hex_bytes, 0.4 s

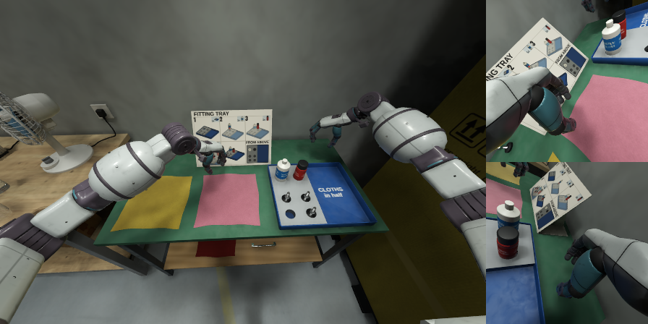R 402 521 652, -1 100 0, -82 0 58, 61, tips 21 17 153, 30 99 155, 6 99 155. L -126 547 504, 0 100 0, -57 0 -82, 50, tips 21 -23 153, 33 -93 155, 9 -93 154. Base. Head -3 46. Camera 680, 0 72 70, 100 0 0

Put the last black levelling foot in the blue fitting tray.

8008008008008008007CD8008008008008008008008008003518977F780A807719956800800800800800800800800800800800800800800
